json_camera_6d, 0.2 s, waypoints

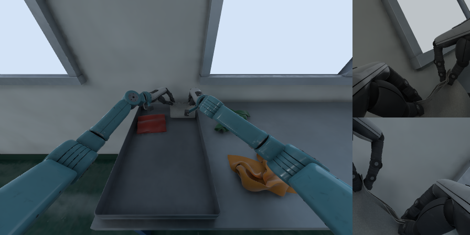R 79 -87 646, -14 26 96, -10 -96 25, 0, tips 15 35 126, 21 49 125, 3 48 126. L -26 -86 646, 59 40 70, -41 90 -17, 0, tips 16 -38 125, 22 -52 126, 7 -50 127. Base. Head 0 40. Camera 468, 0 -77 -64
{"right": {"position": [0.079, -0.087, 0.646], "rotation": [-0.986, 0.060, -0.158, -0.099, -0.964, 0.246], "gripper": 0.000, "thumb": [0.015, 0.035, 0.126], "index": [0.021, 0.049, 0.125], "middle": [0.003, 0.048, 0.126]}, "left": {"position": [-0.026, -0.086, 0.646], "rotation": [0.694, 0.188, -0.695, -0.409, 0.898, -0.166], "gripper": 0.000, "thumb": [0.016, -0.038, 0.125], "index": [0.022, -0.052, 0.126], "middle": [0.007, -0.050, 0.127]}, "base": [0.000, 0.000, 0.000], "head": [0.000, 0.699]}

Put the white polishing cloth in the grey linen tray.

{"right": {"position": [0.080, -0.061, 0.647], "rotation": [-0.988, 0.057, -0.141, -0.087, -0.971, 0.222], "gripper": 0.000, "thumb": [0.019, 0.070, 0.110], "index": [0.018, 0.029, 0.115], "middle": [0.005, 0.037, 0.120]}, "left": {"position": [-0.027, -0.058, 0.648], "rotation": [0.688, 0.195, -0.699, -0.397, 0.907, -0.138], "gripper": 0.001, "thumb": [0.019, -0.071, 0.111], "index": [0.019, -0.032, 0.116], "middle": [0.005, -0.037, 0.120]}, "base": [0.000, 0.000, 0.000], "head": [0.000, 0.699]}
